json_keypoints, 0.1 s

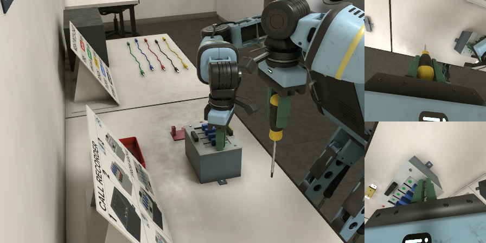R 476 83 118, 1 -2 -100, 55 83 -1, 7. L 435 313 312, -1 0 -100, 1 -100 0, 29. Base. Camera 794 965 702, -20 -85 -48, -97 25 -4
{"right": {"points": [474.8, 84.9, 237.8, 468.8, 71.5, 117.9, 484.0, 94.3, 117.7]}, "left": {"points": [436.1, 313.0, 432.2, 435.7, 288.6, 312.3, 435.2, 337.3, 312.2]}, "base": [0.0, 0.0, 0.000]}

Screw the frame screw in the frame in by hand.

{"right": {"points": [475.6, 85.0, 237.8, 466.3, 74.8, 117.9, 486.4, 90.5, 117.7]}, "left": {"points": [436.1, 312.9, 432.5, 435.5, 302.8, 312.5, 435.3, 322.8, 312.5]}, "base": [0.1, 0.0, 0.000]}
